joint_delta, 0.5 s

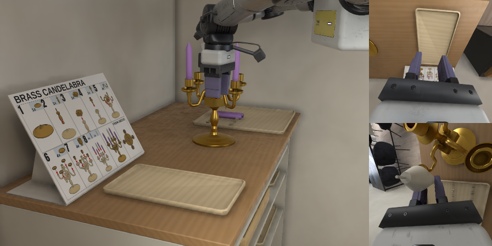R joints 74 76 -90 112 121 -75 -41, 373 -324 1137, -31 55 -77, 85 -21 -49, 20. L joints 94 54 -110 128 81 -75 -132, 400 227 1131, 1 0 -100, 44 90 0, 38. Torso joints 525. Base. Camera 431 1236 1321, 5 -96 -26, -100 -5 1

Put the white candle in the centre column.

R547472578598491585326480 L501500500501501499500500 B500500500
